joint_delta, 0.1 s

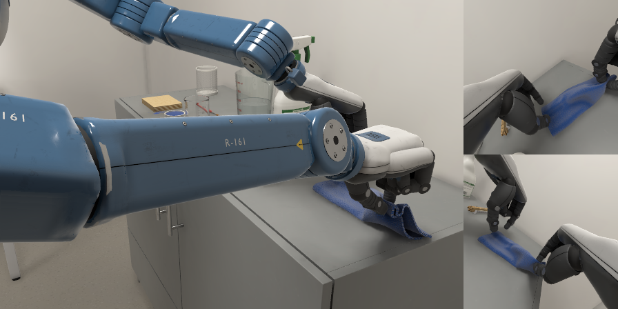R joints -19 60 -1 108 34 -16 26, 663 -515 67, 46 10 -88, 88 12 47, 0, tips 22 55 175, 24 79 177, 9 64 89, -14 61 80, -31 59 72. L joints 59 -8 -86 72 16 -70 81, 717 -343 65, 10 -12 -99, -98 16 -12, 17, tips 21 -39 176, 22 -94 178, 9 -62 105, -14 -57 94, -30 -56 84. Torso joints 482. Camera 133 -970 412, 44 82 -37, 88 -47 0

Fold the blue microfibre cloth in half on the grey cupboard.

R499500501501500500500500t500508497i501492498m500500500r500500500l501500500 L517494495479542510492499t500500500i500500500m500500500r500500500l500501501
